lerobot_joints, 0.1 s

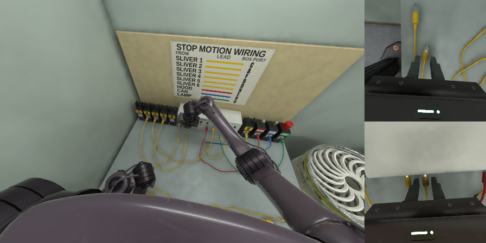R joints 46 -3 -42 59 -69 -67 110, 570 61 66, 26 9 -96, -2 -99 -10, 26. L joints -40 19 -10 138 -37 -101 144, 216 213 44, 1 25 -97, 100 -4 0, 22. Torso joints 826. Base. Head 10 52. Camera 128 15 680, 61 11 -79, 17 -98 0
{"right_j1.pos": 45.8, "right_j2.pos": -3.4, "right_j3.pos": -42.0, "right_j4.pos": 59.1, "right_j5.pos": -68.7, "right_j6.pos": -66.7, "right_j7.pos": 109.9, "right_grip.pos": 24, "left_j1.pos": -40.3, "left_j2.pos": 19.0, "left_j3.pos": -9.7, "left_j4.pos": 137.6, "left_j5.pos": -36.7, "left_j6.pos": -100.7, "left_j7.pos": 143.7, "left_grip.pos": 20, "t1.pos": 825.6, "forward.pos": 0.0, "left.pos": 0.0, "turn_left.pos": 0.0, "pan.pos": 10.0, "tilt.pos": 51.9}

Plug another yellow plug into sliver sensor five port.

{"right_j1.pos": 51.3, "right_j2.pos": -1.3, "right_j3.pos": -50.7, "right_j4.pos": 57.7, "right_j5.pos": -71.5, "right_j6.pos": -58.2, "right_j7.pos": 118.3, "right_grip.pos": 24, "left_j1.pos": -40.2, "left_j2.pos": 19.1, "left_j3.pos": -9.8, "left_j4.pos": 137.6, "left_j5.pos": -36.7, "left_j6.pos": -100.6, "left_j7.pos": 143.7, "left_grip.pos": 20, "t1.pos": 825.9, "forward.pos": -0.1, "left.pos": 0.0, "turn_left.pos": 0.0, "pan.pos": 10.0, "tilt.pos": 51.9}
